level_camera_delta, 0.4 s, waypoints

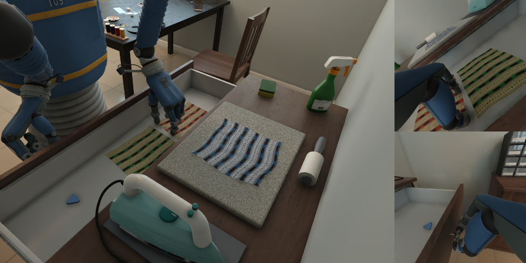R -456 682 586, 42 85 -32, -59 -1 -81, 15, tips 24 39 199, 30 87 200, 11 72 101, -19 69 90. L -82 705 850, 1 100 -1, -75 2 66, 46, tips 26 -25 198, 27 -124 200, 10 -70 120, -18 -64 107. Camera 730, 5 65 76, 100 -8 0

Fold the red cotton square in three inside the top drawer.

R500499500501500500485t507537489i506470487m500500500r500500500 L501504500500500499487t500488499i500509498m500500496r500499496
